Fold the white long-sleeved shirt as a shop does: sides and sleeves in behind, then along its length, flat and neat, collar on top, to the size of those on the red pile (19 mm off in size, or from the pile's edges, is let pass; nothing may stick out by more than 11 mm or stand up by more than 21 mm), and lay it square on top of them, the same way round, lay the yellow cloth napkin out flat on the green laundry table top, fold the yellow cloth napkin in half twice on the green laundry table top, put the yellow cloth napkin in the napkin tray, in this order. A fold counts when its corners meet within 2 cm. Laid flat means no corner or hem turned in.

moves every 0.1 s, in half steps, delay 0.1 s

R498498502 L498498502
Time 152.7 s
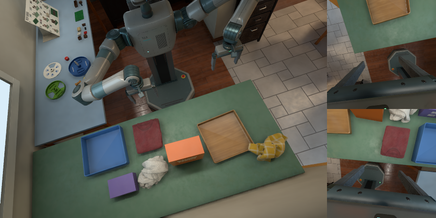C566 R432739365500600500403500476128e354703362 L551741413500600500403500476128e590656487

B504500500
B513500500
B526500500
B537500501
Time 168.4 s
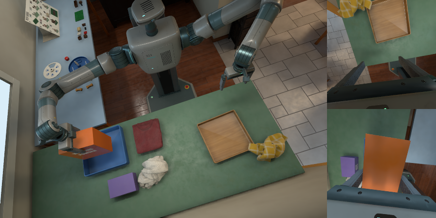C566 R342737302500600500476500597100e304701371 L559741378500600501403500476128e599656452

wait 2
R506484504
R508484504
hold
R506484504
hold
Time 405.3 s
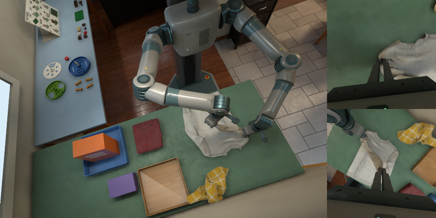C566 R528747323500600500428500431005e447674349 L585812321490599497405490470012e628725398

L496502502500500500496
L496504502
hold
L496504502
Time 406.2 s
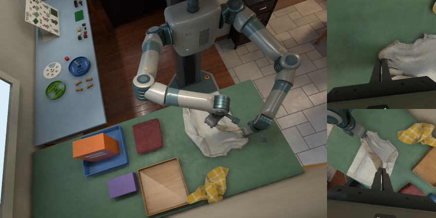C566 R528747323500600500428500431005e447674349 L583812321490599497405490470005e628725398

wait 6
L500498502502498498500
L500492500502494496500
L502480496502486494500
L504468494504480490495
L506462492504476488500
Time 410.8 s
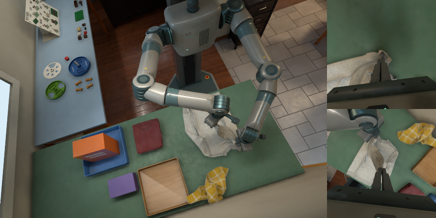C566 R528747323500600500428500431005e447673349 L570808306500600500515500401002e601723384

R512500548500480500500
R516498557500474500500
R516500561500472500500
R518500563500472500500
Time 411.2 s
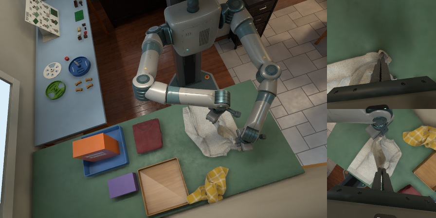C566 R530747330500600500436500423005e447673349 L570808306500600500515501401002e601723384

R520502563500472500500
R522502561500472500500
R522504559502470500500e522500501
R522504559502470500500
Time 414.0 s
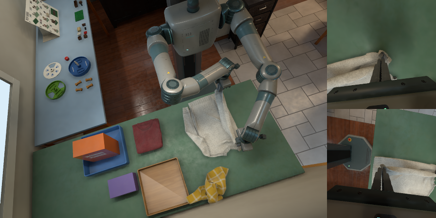C566 R546779391500600500529500404005e477688349 L570808306500600500515500401002e601723384

R489558522
R489558518
R491558516
R491558514
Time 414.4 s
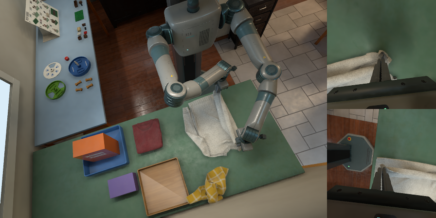C566 R545789395500600500529500404005e480695348 L570808306500600500515501401002e601723384

R494558512
R494558508e504538498
R494552502
R494542500
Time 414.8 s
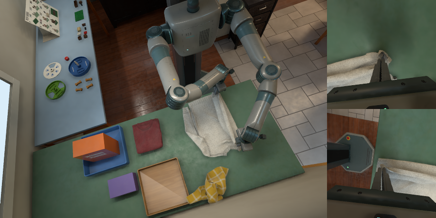C566 R543800397500600500529500404005e481703348 L570808306500600500515501401002e601723384

R496528502
R498514502
hold
hold
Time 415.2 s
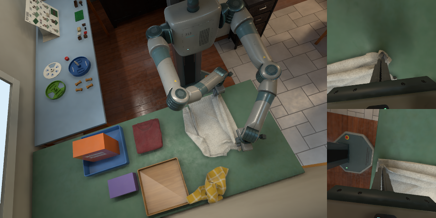C566 R543806397500600500530500404005e482707348 L570808306500600500515500401002e601723384

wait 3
R498500500
R496500500
hold
hold
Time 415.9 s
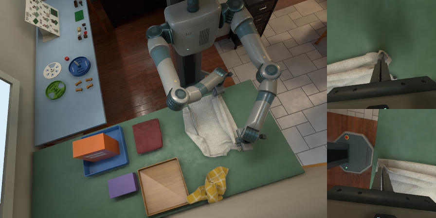C566 R543806396500600500529500404005e481707348 L570808306500600500515500401002e601723384

hold
R498504504 L500498502
R496508506 L502498502
R496514506500498500500 L502500502
R496514506 L504500500
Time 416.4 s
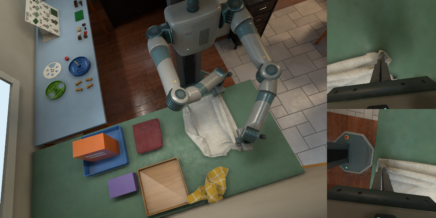C566 R542807397500600500529500404005e481708348 L570808306500600500515500401002e601723384

L502500500
hold
hold
hold
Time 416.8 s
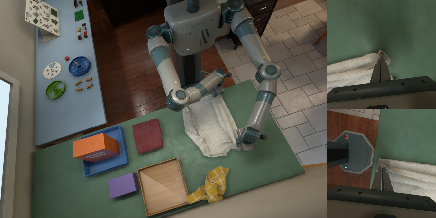C566 R542809397500600500530500405005e481709348 L571809306500600501515501401002e601723384

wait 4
R498500502500500500504 L500498504500500500514
L500498504500500500506
hold
R500498502
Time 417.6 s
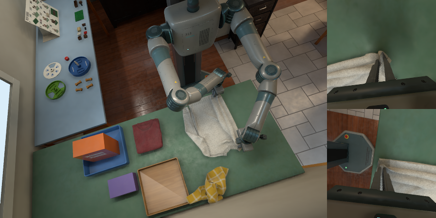C566 R542809397500600500530500405007e481709348 L571809306500600501515501401009e601723384

R500498502500500500509 L498498502500498500509
hold
hold
hold
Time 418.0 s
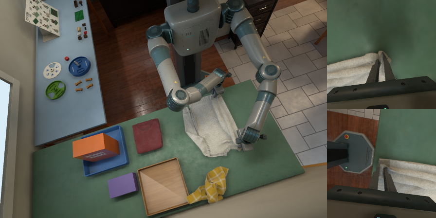C566 R542809397500600500530500405016e481709348 L571809306500600501516501401016e600723384

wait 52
R498486502 L498486504500502500500
R498470502500500500503 L498470504500506500503
R496446504 L498444502498510500500
R494428506 L500426500498514500506
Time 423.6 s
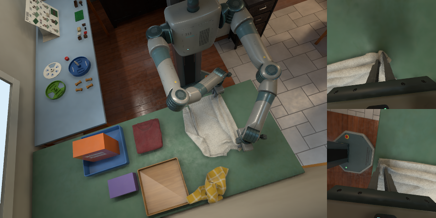C566 R542807397500600500530500405019e481708348 L571807306500600501514501401018e601722384

R492422504 L498418500498522498500e502452494
R490426502500502500505 L496422504500530498508
R482434497 L494428506500536500500
R474440493500502500500 L492432508502538500507
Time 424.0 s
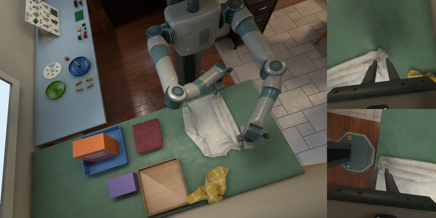C566 R541795397500600500530500405024e479699347 L570794306500600500502500400032e603715384

R466444489500502500500 L490438512502540500500
R460448486500504500505 L487440516500542500507
R449452482 L487444520500542500500
R441454480e424462497 L485446521500542500508
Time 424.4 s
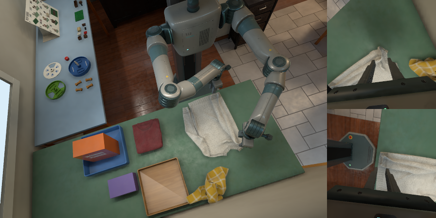C566 R536785395500600500528500404029e472691347 L569783307500600500478500402046e605709384

R433456477500502502500 L483448523500540500500e504470500
R431458475500502500504 L481452525502540500507
R425460475 L481452525502540500500
R423462477500502500503 L479458527500542500507
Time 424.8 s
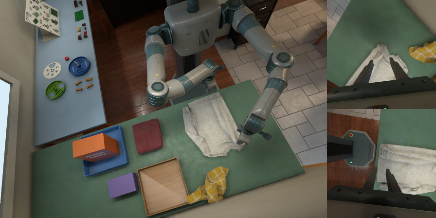C566 R525777391500600500527500404033e458685346 L566774310500600500455500411061e608703385

R421464475500504502500 L477460529500542500500
R423468475 L477462531500542500507
R427472475 L477464531502540500500
R433476475500502502505 L479468529502540500506
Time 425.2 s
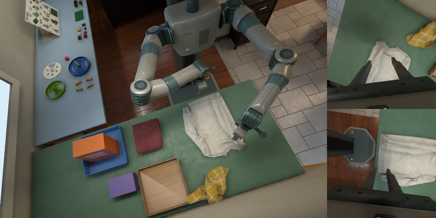C566 R511771386501600500525500403036e439681348 L562768315500600500434500425075e610699386

R437478478500504502500 L479472527500542500500
R441478478 L479474525500542500503e498484502
R443478478500506500500e419494527 L479476527500542500500
R445480476500506500504 L477476529500540500503
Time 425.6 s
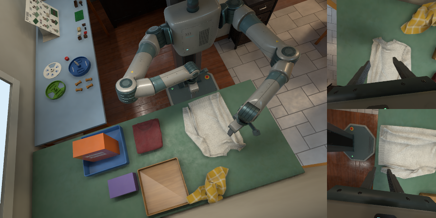C566 R500767382500600500524500403041e423680351 L559763319501600500417500444084e611697387

R445480476498506500500 L477476531502540500500
R445484476498506502500 L475478531502542500503
R445484476500506502500 L473480531502542500500
R445482474500506502504 L471478531500542500503
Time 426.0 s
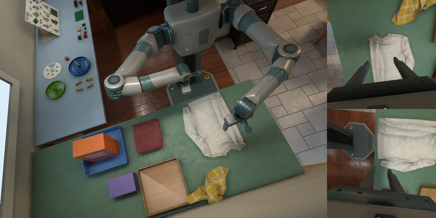C566 R490764377501600500520500402045e409679357 L554759324501600500406501466090e611694387

R445482474500506500500 L469478531500542500500
R447482476500506500500 L467476533500540500503
R447484476500506500500 L467480535500540500500
R449486474498506502504 L467482537500542500503
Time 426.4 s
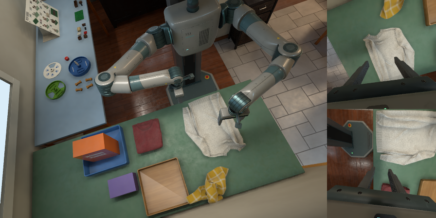C566 R480761372501600500517500401049e396681363 L549755329501600500400501491096e611692387

R449486474498506502500 L467486537500542500500
R451486474500506502500e451508538 L465486537500542500504
R449490474500506500500 L463486537502540500500e484494495
R449492472500506500504 L461488537502540500503
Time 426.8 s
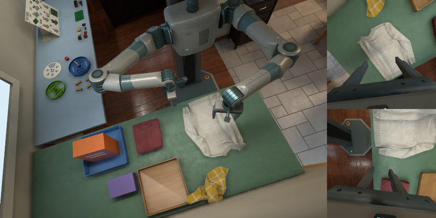C566 R471759367500600500513500401053e386683370 L542753335501600499401501517103e610691387

R449492472498506502500 L459488536502542500500
R449494474498506502500 L459492538500542500500
R453494474500506502500 L461492539500540500500
R457494474500506500503 L465492537500536500504
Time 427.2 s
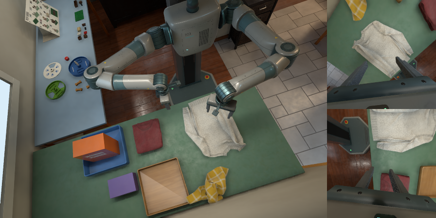C566 R462758362500600500510500400057e378685377 L535751341501600500409501541106e607690386

R465496479 L471494531500530500500
R477496485 L481496523500522500500
R486498493 L489498516
hold
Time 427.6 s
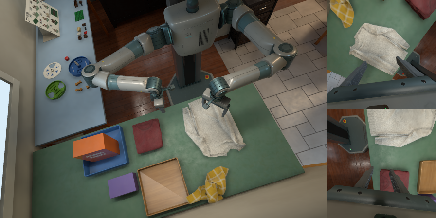C566 R455758358501600500507500400060e373688381 L529750346501600499418502558110e604690385

hold
R502498502
L502498502
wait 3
R504496504 L504498502
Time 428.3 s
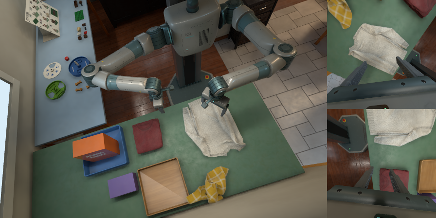C566 R454758358501600500507500400060e373688382 L529750346501600499419501559110e604690385

hold
L504498502
hold
R502498502
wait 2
R500498500500502500500 L496506508500504502496
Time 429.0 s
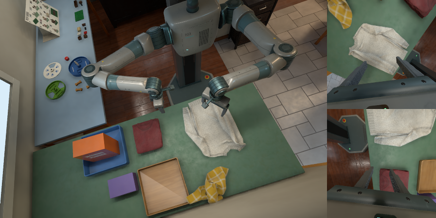C566 R455757358501600500507500400060e373688381 L529750346501600499419501559110e604690385

R496498496500506502500 L485514515500508502488
R490500492500510502500 L467526527500514500500
R484504487500512500500 L453536536500520500490
R481506483500514500500 L442546542500526500500
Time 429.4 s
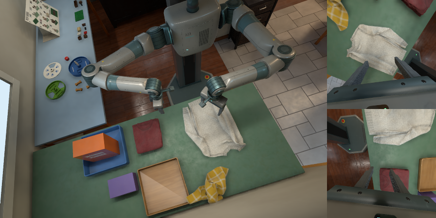C566 R454758356500600500503500400060e373688381 L526753349501600499423501564089e603692385

R481506481500514500500 L438552546500528500490e461528484
R483506479498514500500e496504506 L440554546500530500500
R483506479498516500500 L442554546500530502491
R481506477498516500500 L440554546502528502500
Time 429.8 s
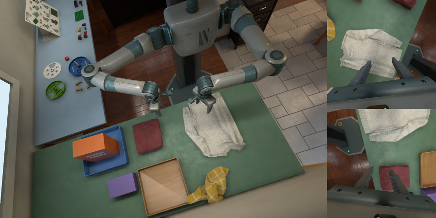C566 R450759353500600500495500400060e371690383 L515763356501600499435501576070e597696382

R481506477500516500500 L436554546500528502490
R481506477500516502500 L434552548500528500500
R481506479500516502500 L436552550500530500491
R483506479500514500500 L440554552500530500500
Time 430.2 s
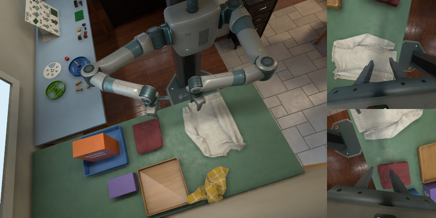C566 R446761348500600500485500401060e370691384 L504772364501600500449501586051e589702379

R483506479498514500500 L444554552500528502491
R483504479498514500500 L444552550500528502500
R483504481498514502500 L446546546500526502497
R487502485500512500500 L457536534500522500500
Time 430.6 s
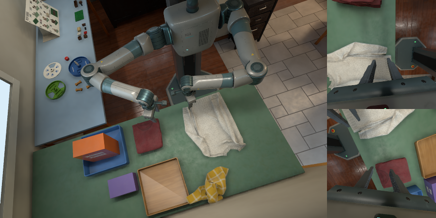C566 R443762344500600500476500403060e369692385 L493782372500600500464500593038e579709378

R490502490500508500500 L471526525500514500500
L483514513
L494504508
L500500504500502502500
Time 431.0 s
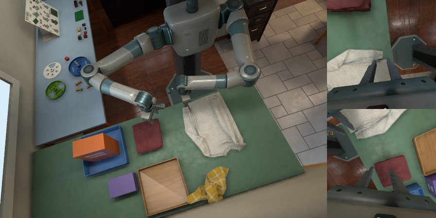C566 R441763342500600500472500404060e368693386 L488787376501600500472500596038e573713377

hold
hold
hold
L500506502
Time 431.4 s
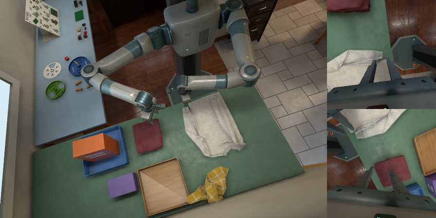C566 R441763342500600500472500404060e368693386 L488787376500600500473500596038e573713377

L498516500500500500503
L498536500
L498554498500502500497e490530502
L500568498
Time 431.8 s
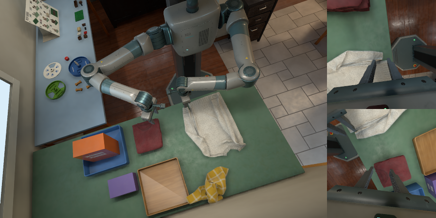C566 R441763342500600500472500404060e368693386 L488791376500600500473500596041e573715378

L500570498498504500500
L502568498
L500562498
L500550498500502500500
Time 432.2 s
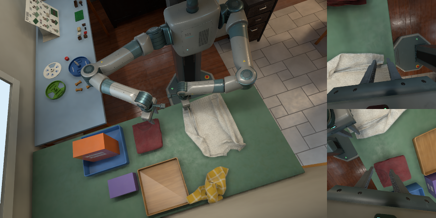C566 R441763342500600500472500404060e368693386 L488803375500600500475500597038e572721378

L500536498500502500503
hold
L500506502498500500496
hold
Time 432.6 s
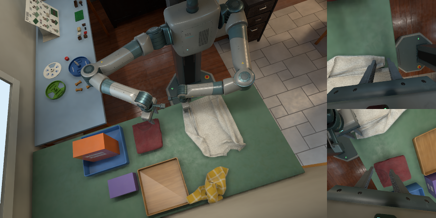C566 R441763342500600500472500404060e368693386 L487809374500600500476500597040e571726379

L502498502500500500500
L502498502
hold
hold
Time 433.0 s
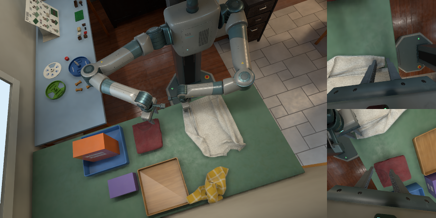C566 R441763342500600500472500404060e368693386 L487810374500600500476500597036e571726379

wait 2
L502500502
L500502502
L500506502
L500508502
L502508502
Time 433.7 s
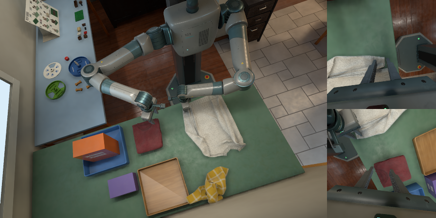C566 R441763342500600500472500404060e368693386 L487810374500600500476500597036e571727379

L502508500
L502506500
L502506502
L502508502
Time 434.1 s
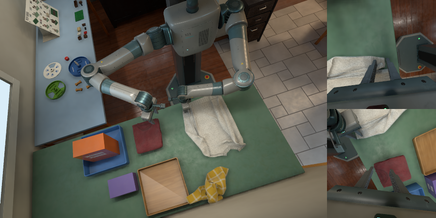C566 R441763342500600500472500404060e368693386 L487812374500600500476500597036e570728379

L502498502
hold
hold
hold
hold
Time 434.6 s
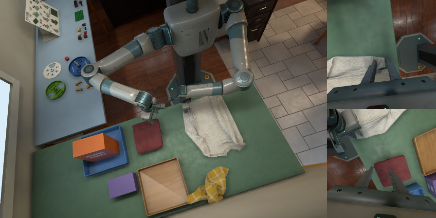C566 R441763342500600500472500404060e368693386 L487812374501600500476500597036e570728379

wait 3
L502500502
L502502502500500500495
hold
L502504502500500500492
hold
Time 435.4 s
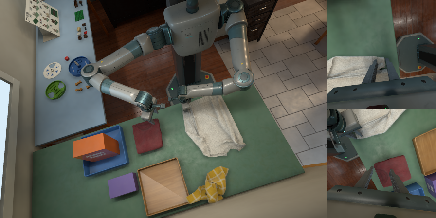C566 R441763342500600500472500404060e368693386 L487812374501600500476500597031e571728379

L500502500500500500496
hold
L502504500500500500493
hold
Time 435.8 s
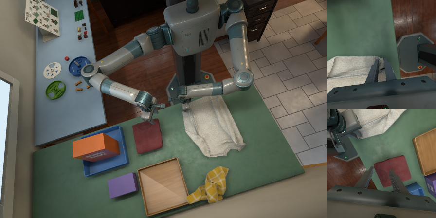C566 R441763342500600500472500404060e368693386 L487812374501600500476501597020e570728379

L502504500500500502496
hold
L502502500500500500496
L502502500500500500500
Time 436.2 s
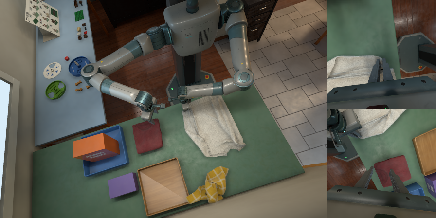C566 R441763342500600500472500404060e368693386 L488812373500600499476501597010e571728379

hold
L502504500
hold
hold
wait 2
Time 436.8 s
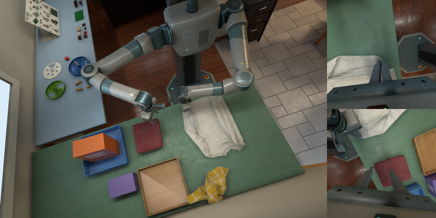C566 R441763342500600500472500404060e368693386 L488812373501600500476501597005e571728379

L502502500
hold
L502504500
hold
hold
hold
hold
hold
hold
hold
hold
L502502502
hold
hold
L502504500
hold
hold
hold
hold
hold
hold
hold
L500502502
hold
L502504502
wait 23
L500494500
L502482500
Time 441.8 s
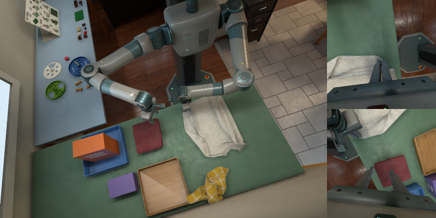C566 R441763342500600500472500404060e368693386 L488812373501600499476501597005e571728379

L502460498
L504440496
L504426492
L504424490
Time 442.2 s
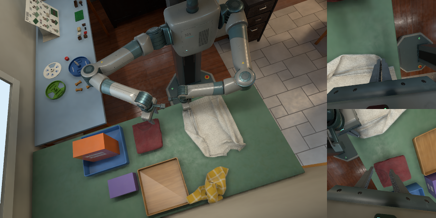C566 R441763342500600500472500404060e368693386 L488807372500600499476501597005e571725379

L505424484500496500500
L507424482502492500500
L511424476502488500500
L513426474500488500500
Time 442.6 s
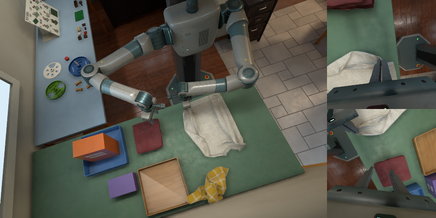C566 R441763342500600500472500404060e368693386 L489794369500600500474501596005e573717378

L515428469500488500500e510452498
L515430467500488500500
L517430463500488500500
L517432463500488500500
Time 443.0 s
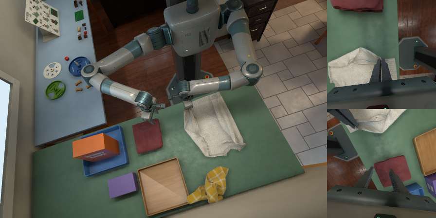C566 R441763342500600500472500404060e368693386 L491781364500600500467500594005e575709377

L515434463500486500500
L514436460500482500500
L516436459500478500500
L520436457498476500500
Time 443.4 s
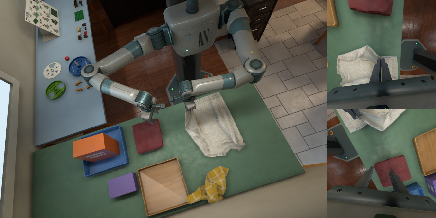C566 R441763342500600500472500404060e368693386 L494770357500600500459500591005e576702378

L524436457498474500500
L526438457498472500500
L528440455500472500500
L530444453500472500500
